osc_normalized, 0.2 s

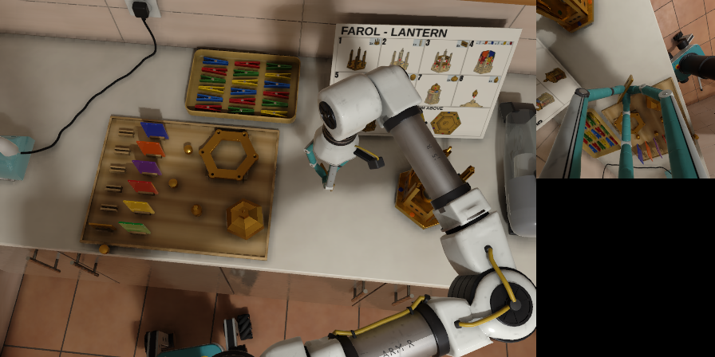R 407 -442 1108, 0 0 -100, -28 96 0, 0, tips 0 -8 199, 4 4 199, -4 4 199. Base. Camera 63 -264 2041, 36 -6 -93, -16 -99 0

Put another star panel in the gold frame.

[-0.038, -0.293, 0.031, 0.000, 0.001, -0.150, 0.90, 0.000, 0.000, 0.000, 0.000, 0.000, 0.000, 0.000, 0.000, 0.000, 0.000, 0.000, 0.000]
